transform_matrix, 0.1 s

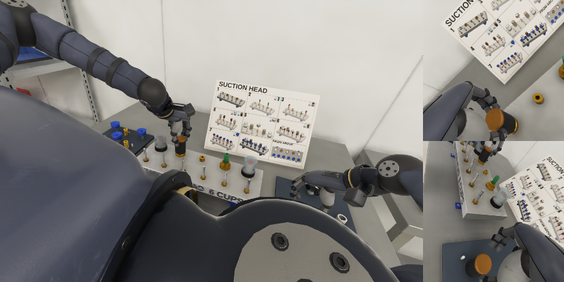R 424 -365 83, 0 0 -100, 65 76 0, 48, tips 15 16 125, 24 78 126, 7 78 126, -10 41 66, -21 39 60. L 525 53 115, 0 1 -100, -99 15 0, 30, tips 17 -23 124, 24 -68 125, 6 -67 125, -10 -41 57, -22 -41 52. Base. Camera 20 -189 489, 81 21 -55, 30 -95 8
right matrix: -0.756 0.655 -0.002 0.424 0.655 0.756 0.003 -0.365 0.004 0.001 -1.000 0.083; gripper: 0.048; thumb: 0.015 0.016 0.125; index: 0.024 0.078 0.126; middle: 0.007 0.078 0.126; ring: -0.010 0.041 0.066; little: -0.021 0.039 0.060
left matrix: -0.152 -0.988 -0.002 0.525 -0.988 0.152 0.006 0.053 -0.005 0.002 -1.000 0.115; gripper: 0.030; thumb: 0.017 -0.023 0.124; index: 0.024 -0.068 0.125; middle: 0.006 -0.067 0.125; ring: -0.010 -0.041 0.057; little: -0.022 -0.041 0.052
base: 0.000 0.000 0.000

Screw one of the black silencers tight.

right matrix: -0.756 0.655 -0.001 0.424 0.655 0.756 0.002 -0.365 0.002 0.001 -1.000 0.083; middle: 0.007 0.079 0.126; ring: -0.010 0.041 0.065
left matrix: -0.504 -0.864 0.000 0.525 -0.864 0.504 0.006 0.055 -0.005 0.003 -1.000 0.115; gripper: 0.015; thumb: 0.015 -0.044 0.118; index: 0.022 -0.057 0.122; middle: 0.005 -0.058 0.122; little: -0.021 -0.041 0.051
